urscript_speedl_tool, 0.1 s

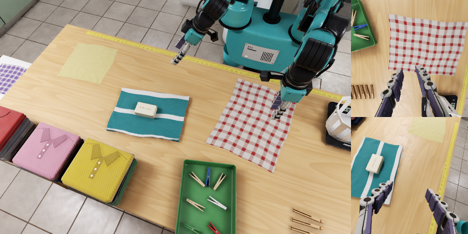R -12 692 687, -49 87 10, 19 0 98, 78. L 314 674 402, 0 100 0, 18 0 98, 30. Camera 905, -2 87 49, 100 3 0

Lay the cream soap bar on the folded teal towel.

halt
